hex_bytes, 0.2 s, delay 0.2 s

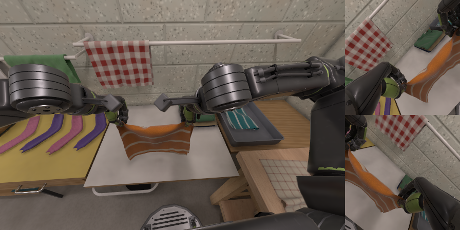R 49 302 264, 0 100 0, -21 0 98, 0, tips 16 41 123, 21 56 126, 4 55 126, -13 48 120, -27 51 109. L -173 300 262, 0 100 0, -20 0 -98, 0, tips 15 -43 122, 21 -57 125, 4 -54 125, -12 -52 121, -28 -53 109. Base. Head -8 45. Camera 587, 0 71 71, 100 0 0

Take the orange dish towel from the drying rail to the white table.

8EE7EF85F8687F681DFFF80080080080080080080080080080080080080080080073286C862785810801FFF800800800800800800800800800800800800800800800800800800800800
